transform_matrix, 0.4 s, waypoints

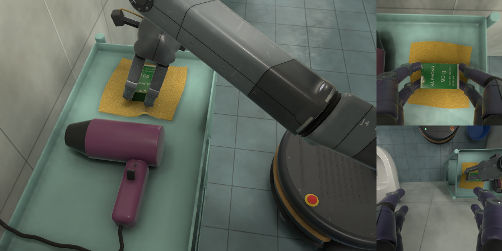R 730 -10 1101, 0 0 -100, 0 100 0, 151, tips 22 -87 176, 22 87 176, -22 87 176, -22 -87 176. L 711 213 834, 34 0 -94, 0 -100 0, 79, tips 22 51 176, 22 -47 176, -22 -48 176, -22 50 176. Camera 538 698 1356, 9 -58 -81, -99 -15 -1
right matrix: -1.000 0.000 -0.001 0.730 0.000 1.000 0.000 -0.010 0.001 0.000 -1.000 1.101; gripper: 0.151; thumb: 0.022 -0.087 0.176; index: 0.022 0.087 0.176; middle: -0.022 0.087 0.176; ring: -0.022 -0.087 0.176
left matrix: 0.940 -0.004 0.340 0.711 -0.004 -1.000 -0.001 0.213 0.340 -0.001 -0.941 0.834; gripper: 0.079; thumb: 0.022 0.051 0.176; index: 0.022 -0.047 0.176; middle: -0.022 -0.048 0.176; ring: -0.022 0.050 0.176

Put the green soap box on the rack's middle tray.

right matrix: -1.000 0.000 0.000 0.730 0.000 1.000 0.000 -0.010 0.000 0.000 -1.000 1.101
left matrix: 0.940 -0.004 0.340 0.701 -0.005 -1.000 0.000 0.214 0.340 -0.001 -0.940 0.868; gripper: 0.064; thumb: 0.022 0.043 0.175; index: 0.022 -0.032 0.174; middle: -0.022 -0.033 0.174; ring: -0.022 0.033 0.174
